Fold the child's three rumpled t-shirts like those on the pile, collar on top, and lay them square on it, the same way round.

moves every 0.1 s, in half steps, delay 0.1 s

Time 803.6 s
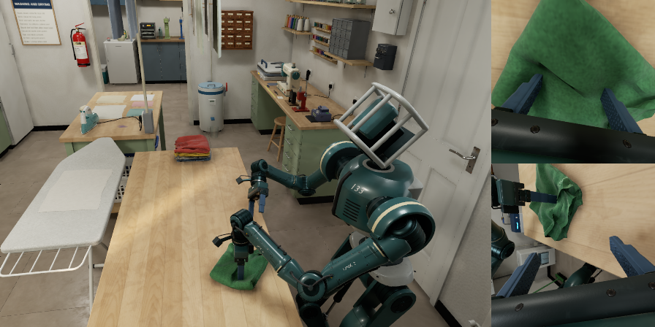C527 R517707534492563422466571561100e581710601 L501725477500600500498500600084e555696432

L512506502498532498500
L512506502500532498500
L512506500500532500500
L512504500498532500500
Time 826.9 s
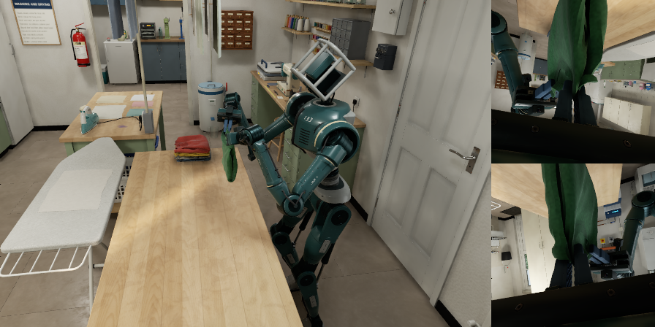C527 R482642603491547412600505492006e519683668 L487643582456546577412494453005e547679515

B502458501
B502458501
B502458501
B503458501
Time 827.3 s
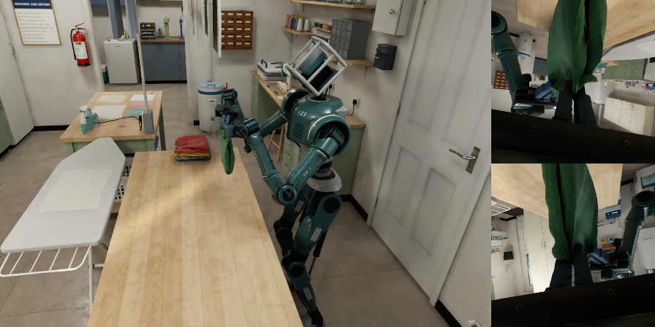C527 R479642621491547412600505493006e515683686 L483643599456546577412494453005e544679533

B503458501
B502458501
B502459500
B502459500
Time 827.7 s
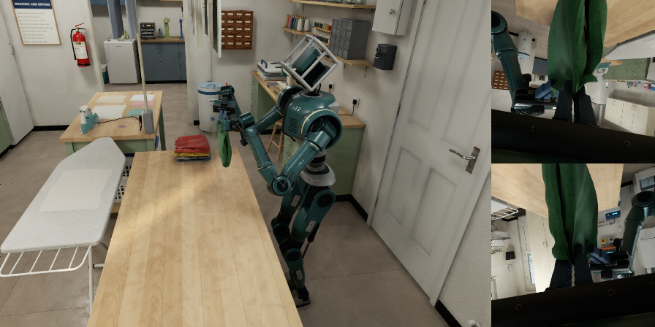C527 R475642638492547412600505493006e511683703 L479643617456546577412494453005e540679550

B502460501
B502460501
B502461501
B502461501
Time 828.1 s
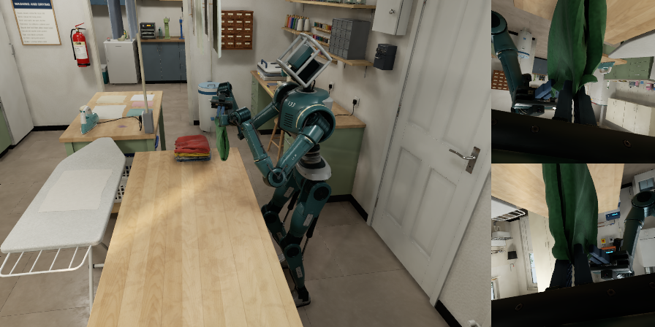C527 R471642655492547412600505493006e507683720 L476643633455546577412494453005e537679567

B502462501
B502462500
B502463500
B502464500
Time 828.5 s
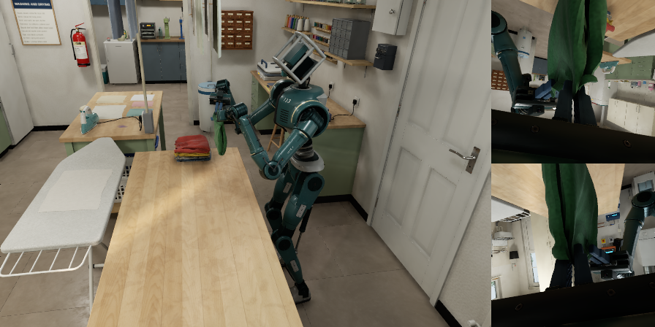C527 R468642670492547412600505493006e504683736 L472643649455546576412494453005e533679583

B502465501
B502466501
B502466501
B501467500
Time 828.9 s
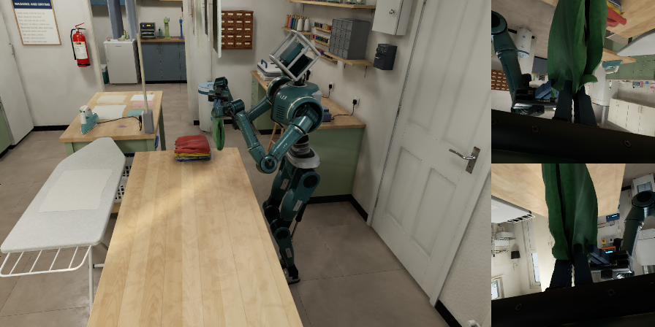C527 R464642685492546412600505493006e500683750 L469643663455546576412494452005e530679598

B501468500
B501470501
B502471501
B502472501
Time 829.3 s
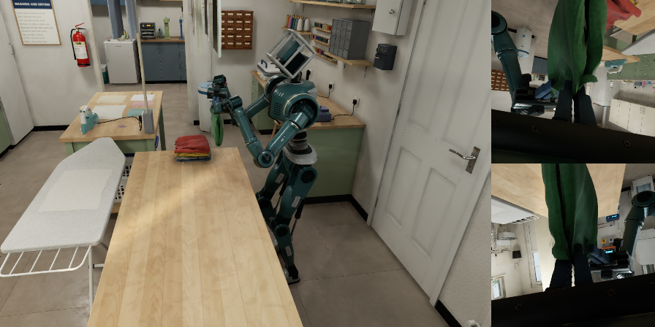C527 R462642698492546412600505494006e497683764 L466643676455546576412494452005e527679611

B502473500
B501474500
B501475500
B501476501
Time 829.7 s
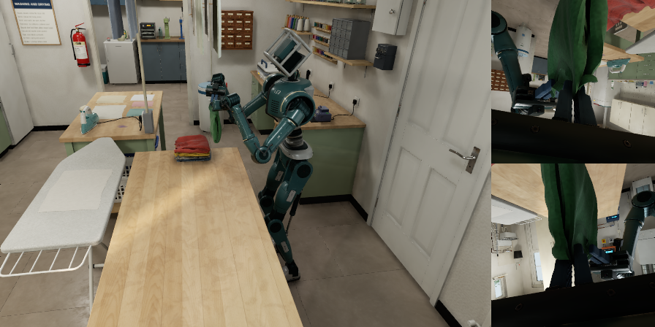C527 R459642709492546412600505494006e495683775 L464643687455546576412494452005e525679622

B501478501
B501479500
B501480500
B501482500
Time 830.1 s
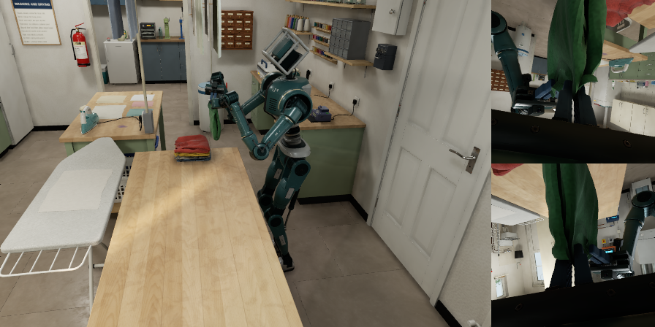C527 R457642718492547412600505494006e492683784 L462643696455546576412494452005e523679632

B501483501
B501485500
B501486500
B501487500
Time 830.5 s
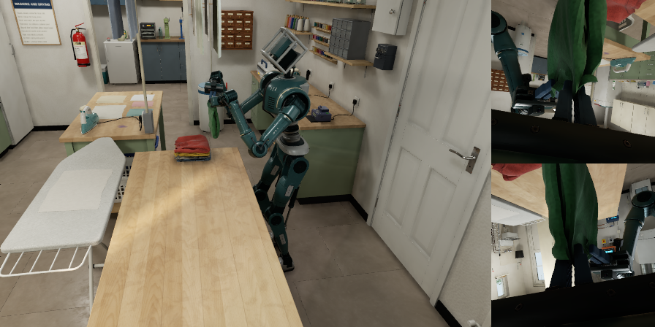C527 R455642725492546412600505494006e491683791 L460643703455546576413494452005e521679639

B500489501
B500491500
B500492500
B501493500
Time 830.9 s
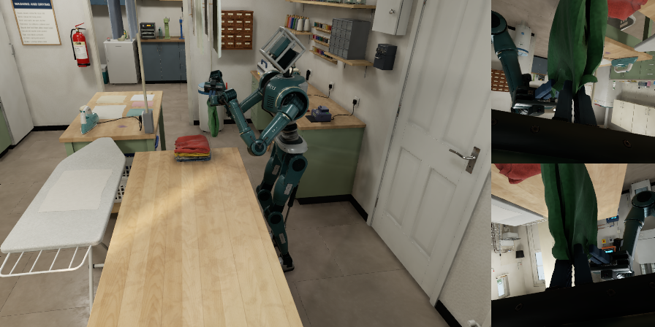C527 R455642729492546412600505494006e490683796 L459643707455546576413494452005e520679644

B501495500
B500497500
B500498500
hold
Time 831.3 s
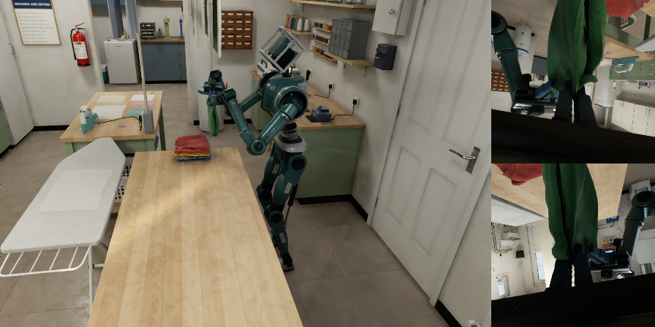C527 R454642731493546412600505494006e489683798 L459643709455546576413494452005e520679646

hold
hold
hold
hold
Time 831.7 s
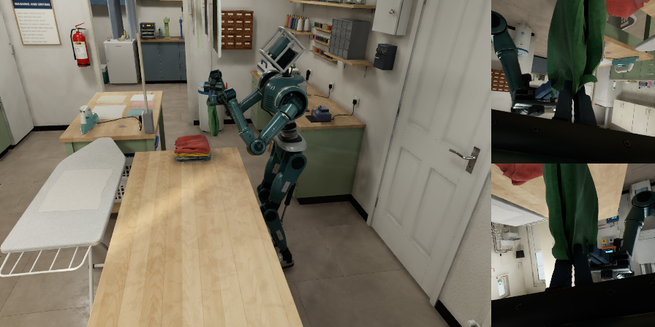C527 R454642731492547412600505494006e489683798 L459643709455546576413494452005e519679646

hold
R500500500 L500500500
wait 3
R500504502 L498502500
R498508502 L498506500
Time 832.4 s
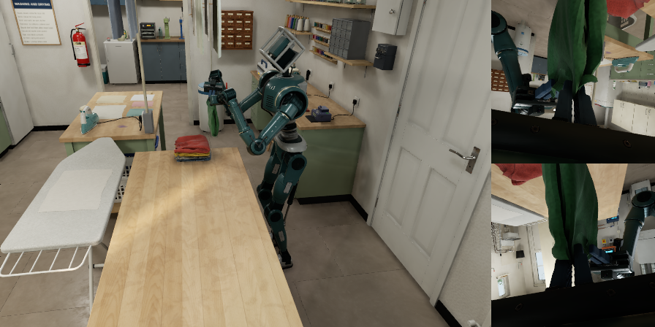C527 R454642731492547412600505494006e489683798 L459643709455546576413494452005e519679646

R496512501500502498500 L496514501500500498500
R496518501500504498500 L494520501
R493526503500504498500 L490528500503502496500
R493532503499506496500 L488536500503502494500
